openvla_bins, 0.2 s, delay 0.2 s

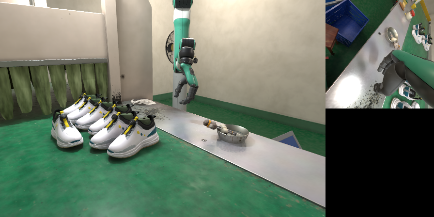R 93 -55 1020, -46 80 38, 49 59 -64, 44, tips 21 26 153, 30 90 154, 5 90 154. Camera 353, 0 -96 -29

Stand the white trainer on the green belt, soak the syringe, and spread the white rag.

105 121 156 140 103 123 95 128 128 128 128 128 128 128 128 128
